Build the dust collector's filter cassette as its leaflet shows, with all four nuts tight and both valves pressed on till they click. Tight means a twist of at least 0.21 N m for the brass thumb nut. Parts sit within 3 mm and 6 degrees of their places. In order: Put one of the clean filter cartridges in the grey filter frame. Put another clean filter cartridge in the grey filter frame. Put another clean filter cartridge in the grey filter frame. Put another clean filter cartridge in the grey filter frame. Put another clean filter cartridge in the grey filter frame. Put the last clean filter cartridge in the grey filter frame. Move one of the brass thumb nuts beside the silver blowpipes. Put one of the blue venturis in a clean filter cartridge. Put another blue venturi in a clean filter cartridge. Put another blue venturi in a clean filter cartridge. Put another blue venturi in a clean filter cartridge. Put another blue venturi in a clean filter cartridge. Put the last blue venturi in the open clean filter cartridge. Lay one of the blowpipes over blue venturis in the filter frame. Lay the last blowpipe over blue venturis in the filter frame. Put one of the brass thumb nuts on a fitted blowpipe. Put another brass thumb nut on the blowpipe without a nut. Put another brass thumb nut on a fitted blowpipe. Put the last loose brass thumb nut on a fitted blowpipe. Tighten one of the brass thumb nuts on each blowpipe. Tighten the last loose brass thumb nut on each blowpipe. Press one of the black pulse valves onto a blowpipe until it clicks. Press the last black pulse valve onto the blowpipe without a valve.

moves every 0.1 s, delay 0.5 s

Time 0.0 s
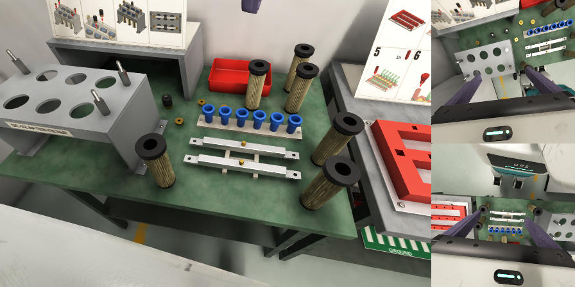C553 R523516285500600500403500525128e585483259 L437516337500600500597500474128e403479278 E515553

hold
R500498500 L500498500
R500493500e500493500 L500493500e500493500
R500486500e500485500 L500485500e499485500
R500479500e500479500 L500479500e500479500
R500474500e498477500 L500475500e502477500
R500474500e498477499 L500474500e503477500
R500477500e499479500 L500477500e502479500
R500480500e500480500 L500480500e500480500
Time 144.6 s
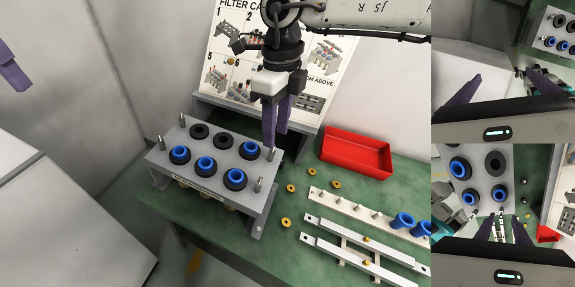C549 R539590327514598487567500574055e586515291 L407547317500600500600500495128e379495249 E503549

R550514482498500498500e531508473
R550515482498500498500e529507471
R550515483e526509471
R550517483498500498500
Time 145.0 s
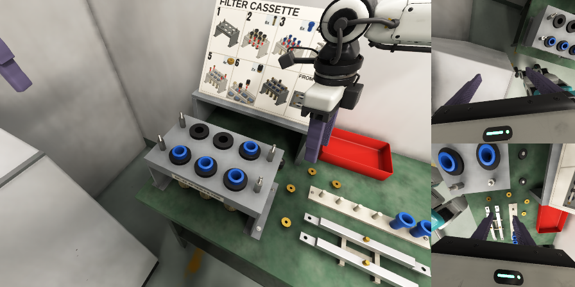C549 R562593319516598485567500574056e604516282 L407547317500600500600500495128e379495249 E503549

R550518483
R550518483499500498500
R549519483499500498500
R548521483498500498500
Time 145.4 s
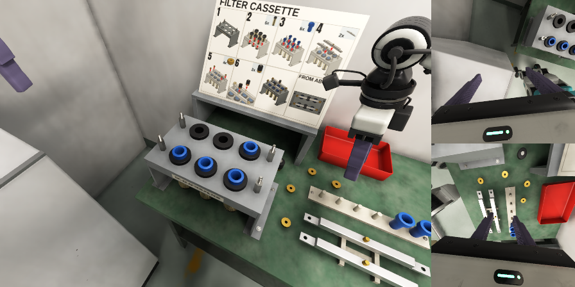C549 R584600311519597483567500574056e619520269 L407547317500600500600500495128e379495249 E503549

R547525484498500497500
R542529486
R534532488499500498500
R521529493
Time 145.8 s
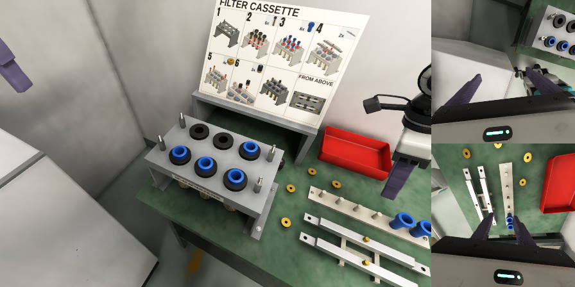C549 R606607304520596481567500574056e629527255 L407547317500600500600500495128e379495249 E503549

R508522498
R501512500
hold
hold
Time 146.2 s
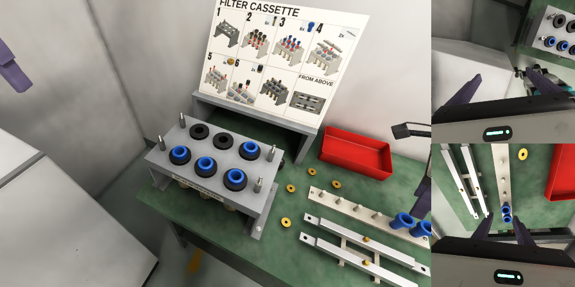C549 R625619297523595479567500574056e634533245 L407547317500600500600500495128e379495249 E503549

hold
hold
hold
hold
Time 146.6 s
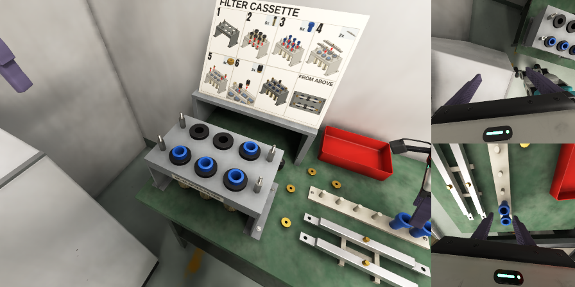C549 R629627296524595478567500574056e634535244 L407547317500600500600500495128e379495249 E503549

R500500501
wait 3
R500509500
R501519500500501500500
R501522499
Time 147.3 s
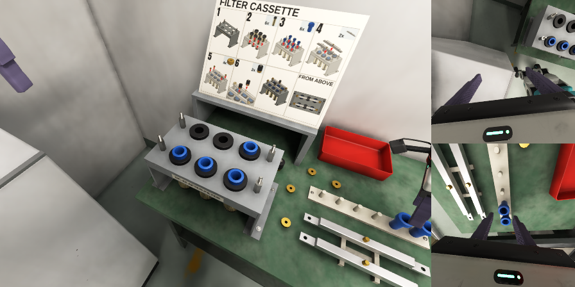C549 R628627296524595478567500574056e634535244 L407547317500600500600500495128e379495249 E503549

R500519500500500500460
R500513500500500500460
R500507500500500500460
R500503500500500500460
R500502500500500500490
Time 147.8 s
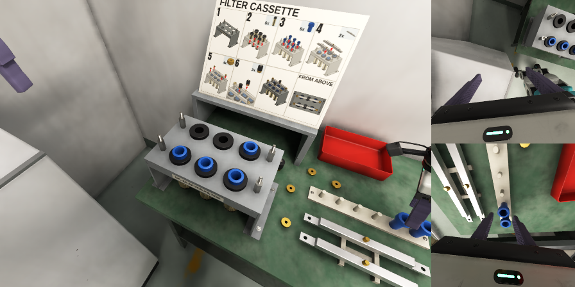C549 R629631296524595478568500574056e634536246 L407547317500600500600500495128e379495250 E503549

R500502500500500500490
R500502500500500500490
hold
hold
